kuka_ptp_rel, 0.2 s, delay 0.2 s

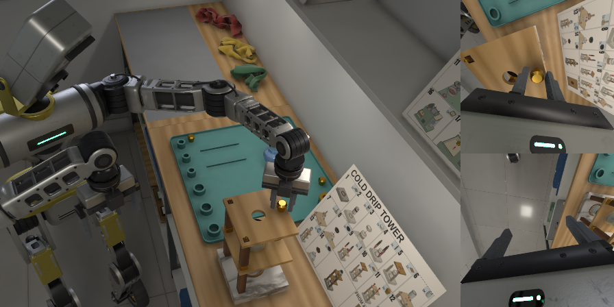R joints 105 11 -75 86 -76 108 -100, 403 4 361, 0 0 -100, 0 100 0, 110. L joints 101 41 -89 49 91 -101 -43, 566 383 288, 0 0 -100, 78 62 0, 34. Torso joints 442. Base. Camera 1059 -234 1205, -54 48 -69, 63 77 4

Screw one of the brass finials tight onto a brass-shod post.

L: PTP_REL {A1 0.51, A2 -0.32, A3 -1.21, A4 -0.22, A5 0.56, A6 0.32, A7 24.24}
